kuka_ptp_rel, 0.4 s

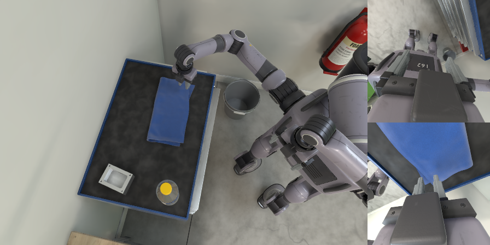R joints -25 90 46 95 92 -112 -20, 335 -544 77, 0 0 -100, 43 -90 -1, 26. L joints 152 -3 -98 70 -28 100 -105, 274 -55 293, 0 0 -100, 0 -100 0, 94. Torso joints 353. Camera 655 -55 1070, -20 -31 -93, -84 54 0

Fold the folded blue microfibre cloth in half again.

R: PTP_REL {A1 -20.24, A2 -6.53, A3 22.25, A4 2.76, A5 -3.63, A6 -2.22, A7 -20.90}
L: PTP_REL {A1 -0.04, A2 -0.01, A3 -0.02, A4 0.18, A5 -0.02, A6 -0.17, A7 0.05}
SET_torso({t1 1.0})
